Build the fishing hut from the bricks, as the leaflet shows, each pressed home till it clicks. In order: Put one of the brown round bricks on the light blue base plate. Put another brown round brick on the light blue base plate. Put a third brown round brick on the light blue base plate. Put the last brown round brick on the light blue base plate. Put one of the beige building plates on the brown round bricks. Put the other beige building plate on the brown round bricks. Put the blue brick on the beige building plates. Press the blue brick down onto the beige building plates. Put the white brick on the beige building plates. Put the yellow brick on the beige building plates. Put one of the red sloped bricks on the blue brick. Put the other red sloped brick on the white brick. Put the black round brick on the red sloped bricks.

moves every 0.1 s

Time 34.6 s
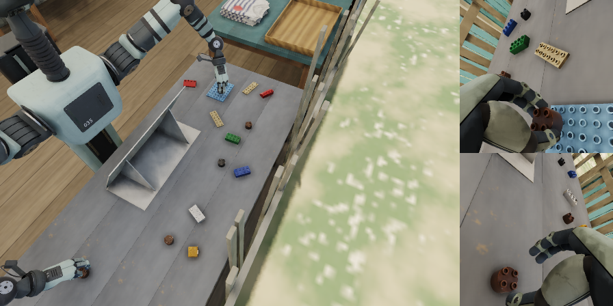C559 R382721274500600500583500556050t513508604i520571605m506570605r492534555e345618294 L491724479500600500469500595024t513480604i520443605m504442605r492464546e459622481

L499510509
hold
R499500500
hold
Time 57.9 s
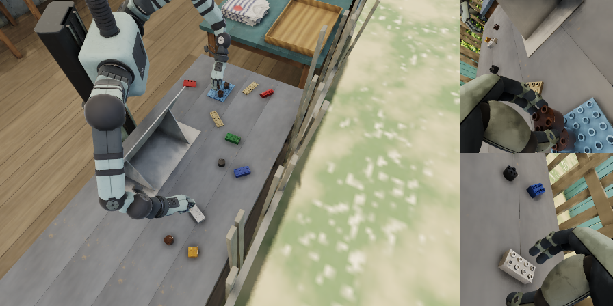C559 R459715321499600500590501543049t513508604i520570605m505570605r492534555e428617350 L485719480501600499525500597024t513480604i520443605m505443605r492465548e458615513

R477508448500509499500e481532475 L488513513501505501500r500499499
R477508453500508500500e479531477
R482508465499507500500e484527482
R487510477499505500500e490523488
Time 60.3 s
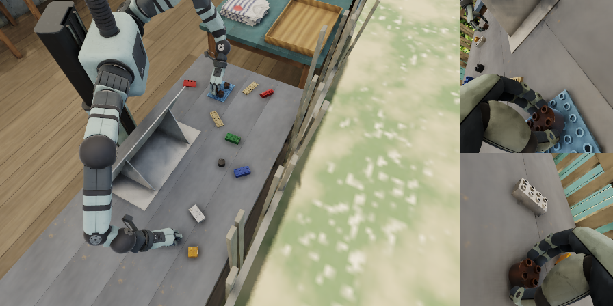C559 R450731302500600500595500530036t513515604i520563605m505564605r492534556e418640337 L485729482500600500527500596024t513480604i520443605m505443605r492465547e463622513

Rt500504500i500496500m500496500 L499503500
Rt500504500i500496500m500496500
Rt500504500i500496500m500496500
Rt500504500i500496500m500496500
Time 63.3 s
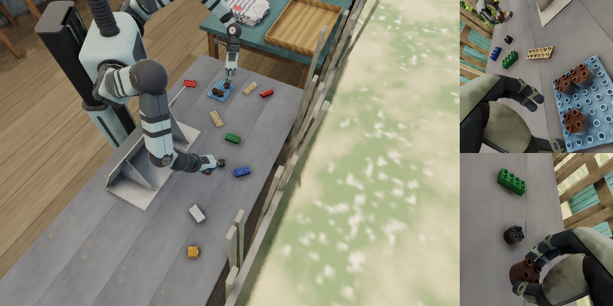C559 R483718368500600500586500551024t513521604i520558605m505558605r492536547e451611374 L505715495500600500505500600047t512491604i520431605m505431605r492466555e460620524

R524498558500494500500 L552479534500483500500
R523498559500494500500 L551480533500483500500t500499500
R522498560500493500500 L550482532500483499500
R521498561501493500500 L546484528500485499500
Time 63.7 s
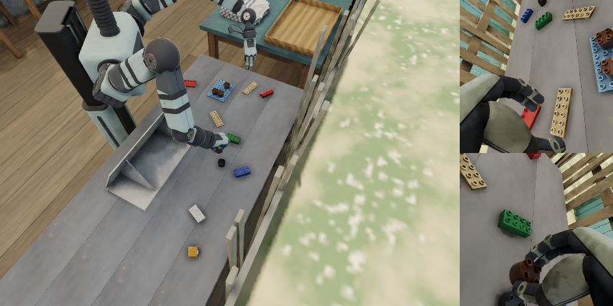C559 R493717392499600500581501559024t513521604i520558605m505558605r492536547e457609391 L526708508500600500481500598046t512490604i520431605m505431605r492466555e462628535

R519498562501494499500 L539486524500488499500
R517500562500494499500 L523490514500492499500
R515501563500494500500
R512500564500494500500
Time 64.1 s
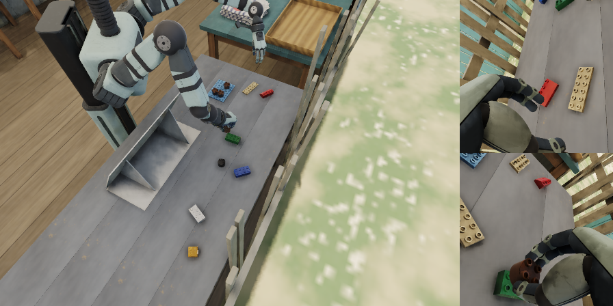C559 R500718419499600500576501565024t513521604i520558605m505558605r492536547e459608409 L535705514500600500472500596046t512490604i520431605m505431605r492466555e463635538

R508498563500495499500 L498499499
R504498564500495499500e493499532
R502499564501495500500e494498517
R499498564501495500500e496498505
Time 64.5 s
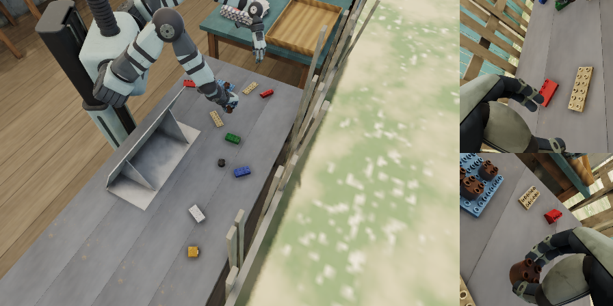C559 R502718446499600500571501571024t513521604i520558605m505558605r492536547e457608423 L535705514500600500472500596046t512490604i520431605m505431605r492466555e463635538

R495497563500496500500e498500505
R492497563500497499500e499502510
R489498563500497499500e503507511
R485500563500497500500e508512508
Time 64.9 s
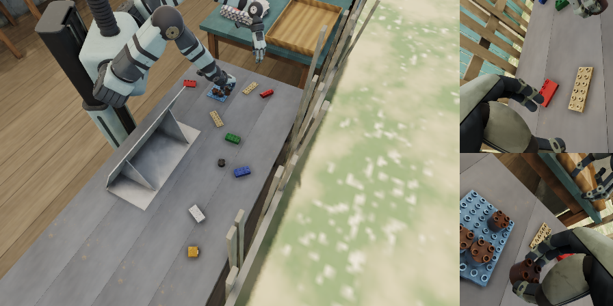C559 R498717472500600500567501574024t513521604i520558605m505558605r492536547e456608427 L535705514500600500472500596046t512490604i520431605m505431605r492466555e463635538

R484501560500498500500e509515510
R482502554501498500500e509518513
R481504547e510520512
R486509532e513523508
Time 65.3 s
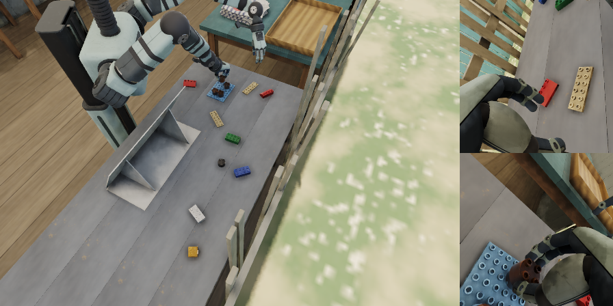C559 R491718494499600500565500576024t513521604i520558605m505558605r492536547e459615431 L535705514500600500472501596046t512490604i520431605m505431605r492466555e463635538

R492513517500500499500t501523492i499488497r500501500e513522504
R496510507e509515502
hold
hold
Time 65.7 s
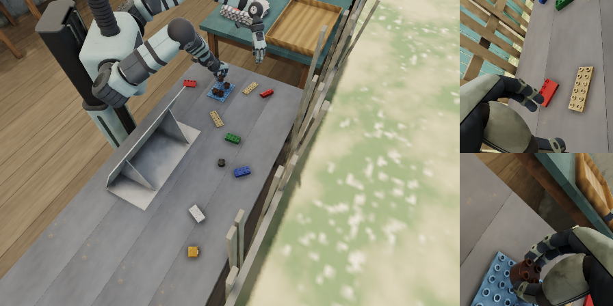C559 R490722497500600500566500576024t513521604i521558605m505558605r492536547e463620433 L535705514500600500472500596046t512490604i520431605m505431605r492466555e463635538

hold
hold
hold
R500500497 L498499498
hold
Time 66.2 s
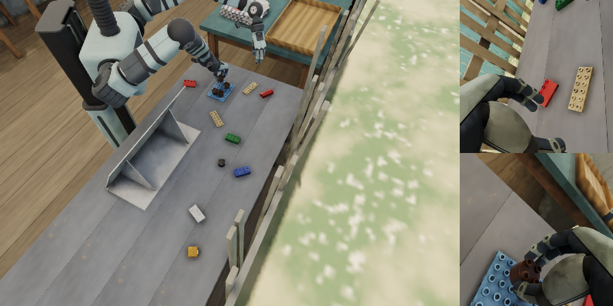C559 R491722497500600500565500576024t513521604i521558605m505558605r492537547e463620432 L534705514500600500472501596046t512490604i520431605m505431605r492466555e463635538

hold
hold
R499508499500501500500
R499517499500502500500e508517502
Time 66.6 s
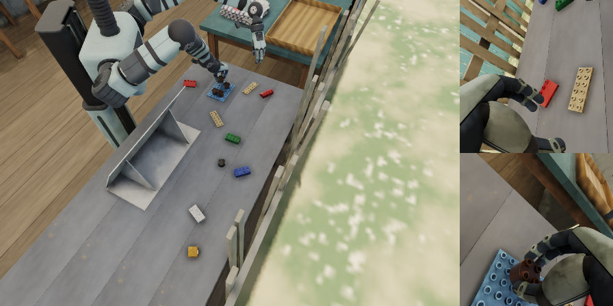C559 R490724497500600500566500575024t513521604i521558605m505558605r492537547e463621433 L534705513500600500472500596046t512490604i520431605m505431605r492466555e463635538

R500516498e511519497
R502509498e509514494
R502503498e505508496
R500502499
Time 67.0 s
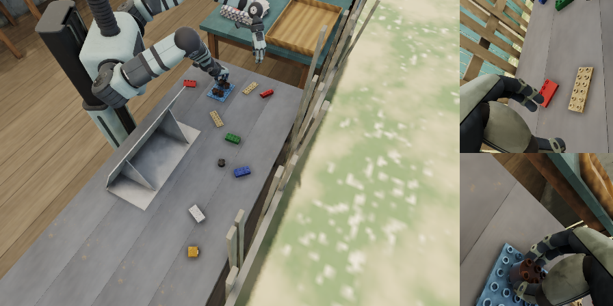C559 R491728496500600500567500574024t513521604i521558605m505558605r492537547e466627431 L535705513500600500472500596046t512490604i520431605m505431605r492466555e463635538

R500501500
R499502500
hold
R499500499
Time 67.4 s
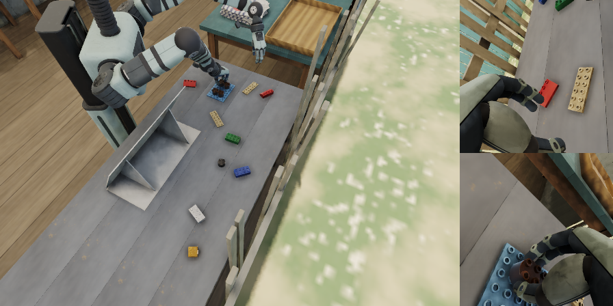C559 R491729496500600500567500574024t513521604i521558605m505558605r492537547e467628432 L534705514500600500472500596046t512490604i520431605m505431605r492466555e463635538

hold
hold
R499502499
R499505499
R499507499
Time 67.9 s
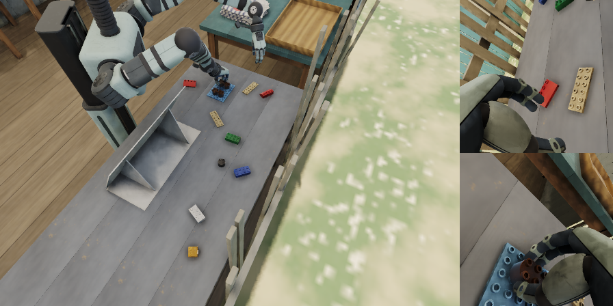C559 R491729496500600500567500574024t513521604i521557605m505558605r492537547e467628432 L534704513500600500472500596046t512490604i520431605m505431605r492466555e463635538

R499509499t503524492i497488497
R499509499
hold
R499506498
hold
Lm500500501
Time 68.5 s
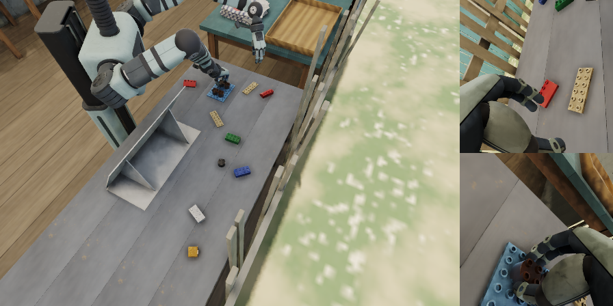C559 R491730497500600501567499574024t513521604i520557605m505558604r492537547e467629432 L534704513500600500472500596046t512490604i520431605m505431605r492466555e463635538

Lt500502501i499497501m500504499
Lt500508501i497491501m499517491
Lt500515500i495484500m499528475
Lt501518498i495484498m500527463
Li495489497m501515467
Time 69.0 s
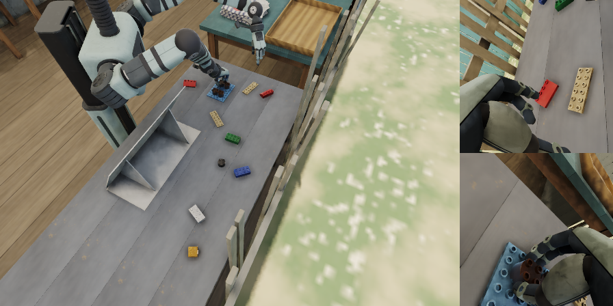C559 R491730497500600501567499574024t513521604i520557605m505558604r492537547e467629432 L534704513500600500472500596053t512503605i516415606m504458582r492466555e463635538

Lm501505481
hold
Lt500501500m500500498
Li500497499m500500499
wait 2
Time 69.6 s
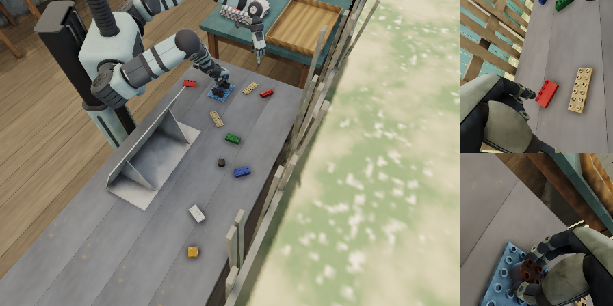C559 R491730497500600501567499574024t513521604i520557605m505558604r492537547e467629432 L534704513500600500472500596060t513510603i513413605m505463563r492466555e463635538

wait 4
R499503498t503522493i499490497m500490497
R499500498t501510498i499495499m500495499
R499500498t500499500i499500500m500499500
R499500498i499500500m500500499
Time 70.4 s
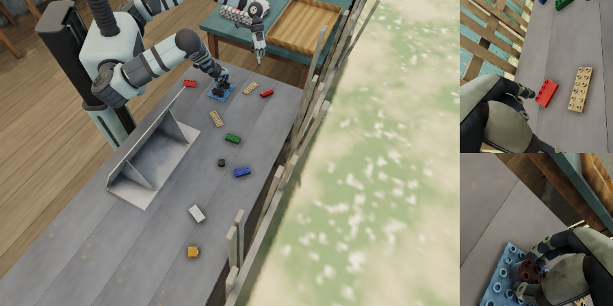C559 R491730497500600500567500575026t513519604i520558605m505558605r492537547e467628432 L534705514500600500472501596060t513510603i513413604m505463562r492466555e463635538

R499499498i500501500m500501500
Rt500500499i500501500m500501500
R499497499t500499500i500502500m500502500
R499494499t500494500i500506500m500506500r500499501 L498501497500499500500t500494501i500502500
